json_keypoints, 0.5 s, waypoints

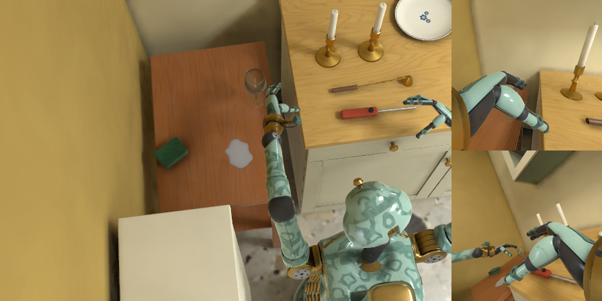R 402 -182 1013, -14 97 -17, 91 20 37, 81, tips 13 -10 103, 18 89 104, 3 90 105. L 558 151 940, 49 -63 -60, -85 -49 -18, 81, tips 13 8 104, 18 -86 105, 4 -88 106. Camera -262 292 2499, 40 4 -92, -10 -99 -8
{"right": {"points": [419.0, -298.6, 1033.6, 356.4, -191.5, 994.3, 447.9, -171.7, 1031.2], "thumb": [12.6, -10.3, 103.3], "index": [17.8, 89.0, 104.3], "middle": [3.4, 89.5, 105.3]}, "left": {"points": [499.0, 226.3, 1012.3, 514.9, 125.9, 931.0, 600.6, 175.4, 948.9], "thumb": [13.1, 8.4, 103.9], "index": [18.0, -86.3, 105.2], "middle": [3.7, -88.2, 105.7]}}

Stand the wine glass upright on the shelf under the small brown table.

{"right": {"points": [418.8, -298.4, 1033.9, 356.3, -191.4, 994.3, 447.7, -171.5, 1031.4], "thumb": [12.6, -10.2, 103.3]}, "left": {"points": [491.4, 292.3, 979.3, 564.7, 197.7, 928.3, 614.2, 284.9, 937.0], "thumb": [13.2, 10.1, 103.5], "index": [18.0, -88.7, 104.6], "middle": [3.8, -90.0, 105.5]}}
